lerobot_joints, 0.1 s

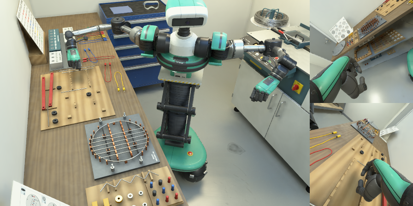R joints 94 131 -92 81 131 -84 -87, 140 -657 84, 1 2 -100, 84 55 2, 4, tips 18 33 106, 18 61 108, 6 43 74, -10 40 66, -21 39 60. L joints 89 106 -67 110 122 -75 -42, 371 420 195, 1 0 -100, -68 73 -1, 5, tips 18 -32 106, 18 -61 108, 6 -44 74, -10 -41 66, -22 -39 59. Torso joints 250. Base. Camera 1446 130 965, -76 -16 -63, -22 98 1
{"right_j1.pos": 93.7, "right_j2.pos": 131.4, "right_j3.pos": -91.8, "right_j4.pos": 81.0, "right_j5.pos": 131.2, "right_j6.pos": -83.8, "right_j7.pos": -87.1, "right_grip.pos": 4, "right_thumb_x.pos": 17.6, "right_thumb_y.pos": 33.1, "right_thumb_z.pos": 106.0, "right_index_x.pos": 18.2, "right_index_y.pos": 60.6, "right_index_z.pos": 108.3, "right_middle_x.pos": 6.5, "right_middle_y.pos": 43.1, "right_middle_z.pos": 73.7, "right_ring_x.pos": -9.5, "right_ring_y.pos": 40.2, "right_ring_z.pos": 65.6, "right_little_x.pos": -21.3, "right_little_y.pos": 38.6, "right_little_z.pos": 59.6, "left_j1.pos": 88.7, "left_j2.pos": 106.4, "left_j3.pos": -66.7, "left_j4.pos": 110.4, "left_j5.pos": 122.5, "left_j6.pos": -75.2, "left_j7.pos": -42.1, "left_grip.pos": 5, "left_thumb_x.pos": 17.8, "left_thumb_y.pos": -32.4, "left_thumb_z.pos": 106.0, "left_index_x.pos": 18.2, "left_index_y.pos": -61.4, "left_index_z.pos": 108.3, "left_middle_x.pos": 6.4, "left_middle_y.pos": -43.6, "left_middle_z.pos": 74.0, "left_ring_x.pos": -9.5, "left_ring_y.pos": -40.5, "left_ring_z.pos": 65.6, "left_little_x.pos": -21.5, "left_little_y.pos": -39.4, "left_little_z.pos": 59.2, "t1.pos": 249.5, "forward.pos": 0.0, "left.pos": 0.0, "turn_left.pos": 0.0}

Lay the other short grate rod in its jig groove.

{"right_j1.pos": 94.5, "right_j2.pos": 130.0, "right_j3.pos": -93.8, "right_j4.pos": 73.0, "right_j5.pos": 130.6, "right_j6.pos": -86.5, "right_j7.pos": -93.0, "right_grip.pos": 4, "right_thumb_x.pos": 17.6, "right_thumb_y.pos": 32.6, "right_thumb_z.pos": 106.1, "right_index_x.pos": 18.2, "right_index_y.pos": 60.5, "right_index_z.pos": 108.2, "right_middle_x.pos": 6.4, "right_middle_y.pos": 43.6, "right_middle_z.pos": 73.7, "right_ring_x.pos": -9.5, "right_ring_y.pos": 40.2, "right_ring_z.pos": 65.7, "right_little_x.pos": -21.0, "right_little_y.pos": 38.8, "right_little_z.pos": 59.1, "left_j1.pos": 88.6, "left_j2.pos": 106.4, "left_j3.pos": -66.7, "left_j4.pos": 110.4, "left_j5.pos": 122.4, "left_j6.pos": -75.2, "left_j7.pos": -42.1, "left_grip.pos": 6, "left_thumb_x.pos": 17.9, "left_thumb_y.pos": -31.7, "left_thumb_z.pos": 106.5, "left_index_x.pos": 18.2, "left_index_y.pos": -60.6, "left_index_z.pos": 108.3, "left_middle_x.pos": 6.4, "left_middle_y.pos": -43.5, "left_middle_z.pos": 74.1, "left_ring_x.pos": -9.6, "left_ring_y.pos": -40.2, "left_ring_z.pos": 65.3, "left_little_x.pos": -21.1, "left_little_y.pos": -39.7, "left_little_z.pos": 58.4, "t1.pos": 249.5, "forward.pos": 0.0, "left.pos": 0.0, "turn_left.pos": 0.0}
